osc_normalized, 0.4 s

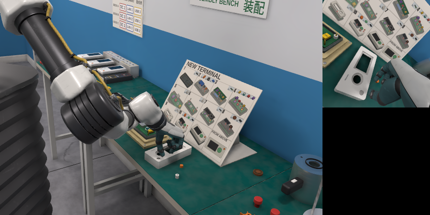R 290 -491 56, 0 0 -100, 77 -64 0, 11, tips 15 28 124, 15 65 125, 6 43 74, -10 40 66, -21 39 60. Base. Camera -598 -696 625, 88 23 -41, 28 -96 5

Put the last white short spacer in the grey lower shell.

[-0.288, -0.284, -0.120, -0.005, 0.006, -0.228, 0.78, 0.000, 0.000, 0.000, 0.000, 0.000, 0.000, 0.000, 0.000, 0.000, 0.000, 0.000, 0.000, 0.000, 0.000, 0.000, 0.000, 0.000, 0.000]
